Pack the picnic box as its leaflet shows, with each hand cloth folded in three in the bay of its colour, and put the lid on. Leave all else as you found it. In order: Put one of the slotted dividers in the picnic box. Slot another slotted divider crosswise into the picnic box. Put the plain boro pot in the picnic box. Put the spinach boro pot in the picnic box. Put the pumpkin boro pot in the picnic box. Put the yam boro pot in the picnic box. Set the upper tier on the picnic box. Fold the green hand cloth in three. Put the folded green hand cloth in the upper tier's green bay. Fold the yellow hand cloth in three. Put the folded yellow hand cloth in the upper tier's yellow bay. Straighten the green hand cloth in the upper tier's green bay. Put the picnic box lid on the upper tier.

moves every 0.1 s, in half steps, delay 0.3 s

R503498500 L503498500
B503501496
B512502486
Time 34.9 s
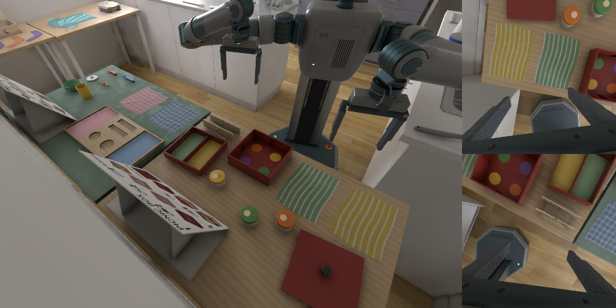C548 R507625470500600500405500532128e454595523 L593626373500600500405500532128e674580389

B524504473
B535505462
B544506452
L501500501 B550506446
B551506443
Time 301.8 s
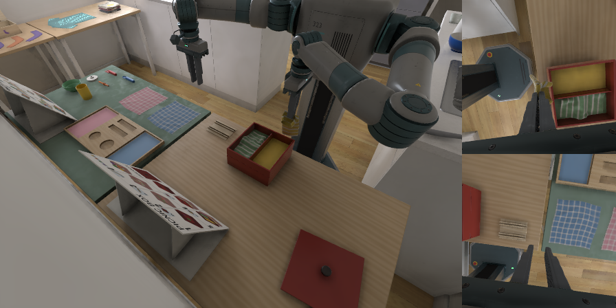C548 R461625470500600500422500562025e452574552 L555637423500600500438500421003e592580347

L504498499
hold
L502500499
L499500498
L495502494
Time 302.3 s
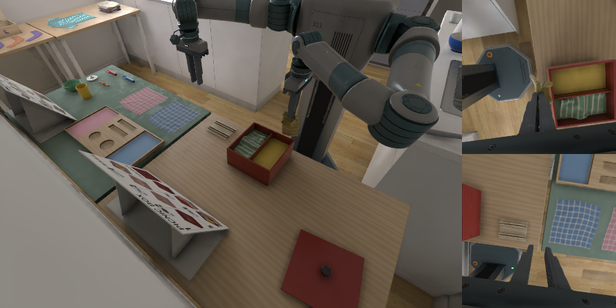C548 R461625470500600500422500562025e452574552 L555637423500600500438500421003e592580347

L491504489
L486506483
L483508478
L479510476
L480512478
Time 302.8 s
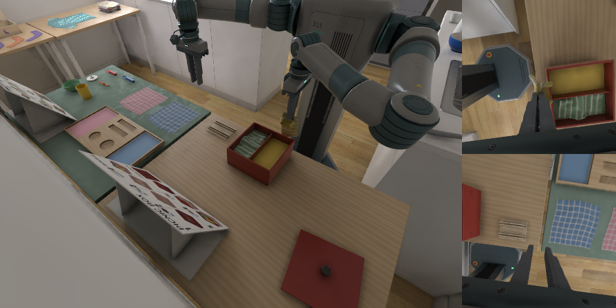C548 R461625470500600500422500562025e452574552 L553638421500600500438500421003e592581347

L480512478
L482512476
L480512475
L482512476
L483512478
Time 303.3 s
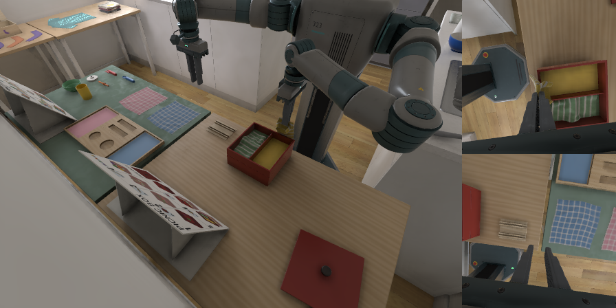C548 R461625470500600500422500562025e452574552 L548640416500600500438500421003e594583346

L483514478
L483514478
L482514476
L482514476
L483512475
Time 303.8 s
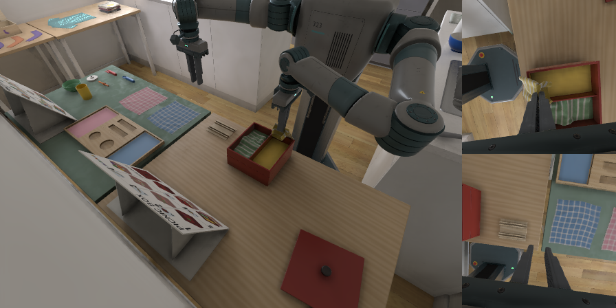C548 R461625470500600500422500562025e452574552 L544644411500600500438500421003e596585345

L484512477
L484510477
L483512475
L485510474
L485510474
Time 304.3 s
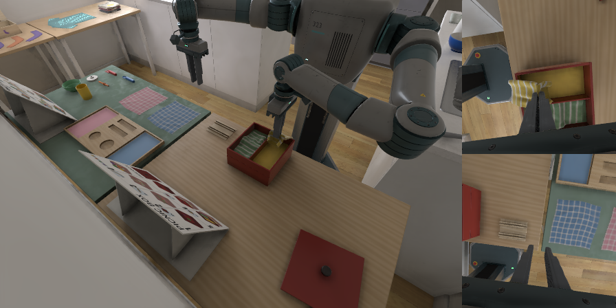C548 R461625470500600500422500562025e452574552 L539647406500600500438500421003e598586344

L483510475
L483512475
L483512475
L483512475
L485510474
